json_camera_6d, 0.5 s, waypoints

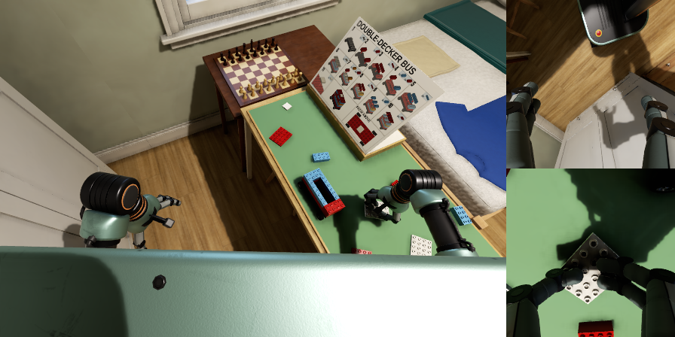R 428 145 800, 0 46 89, -57 -73 38, 14, tips 0 -17 130, 12 15 131, -12 15 131. L -253 153 619, 0 46 89, -38 82 -43, 126, tips 0 75 145, 12 -74 147, -12 -74 147. Base. Camera 816, 0 -46 -89
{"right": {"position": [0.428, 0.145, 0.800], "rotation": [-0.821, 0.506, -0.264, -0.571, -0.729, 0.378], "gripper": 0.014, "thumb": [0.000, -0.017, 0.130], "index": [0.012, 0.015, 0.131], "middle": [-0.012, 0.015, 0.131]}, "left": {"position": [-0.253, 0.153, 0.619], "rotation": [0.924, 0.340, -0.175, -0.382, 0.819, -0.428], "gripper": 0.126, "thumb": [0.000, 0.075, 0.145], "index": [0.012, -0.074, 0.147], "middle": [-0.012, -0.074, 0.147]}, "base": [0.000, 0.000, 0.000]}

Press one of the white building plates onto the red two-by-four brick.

{"right": {"position": [0.400, 0.109, 0.740], "rotation": [-0.551, 0.740, -0.384, -0.834, -0.490, 0.254], "gripper": 0.000, "thumb": [0.000, -0.012, 0.127], "index": [0.012, 0.012, 0.130], "middle": [-0.012, 0.012, 0.130]}, "left": {"position": [-0.253, 0.153, 0.619], "rotation": [0.924, 0.340, -0.175, -0.382, 0.819, -0.428], "gripper": 0.126, "thumb": [0.000, 0.075, 0.145], "index": [0.012, -0.074, 0.147], "middle": [-0.012, -0.074, 0.147]}, "base": [0.000, 0.000, 0.000]}
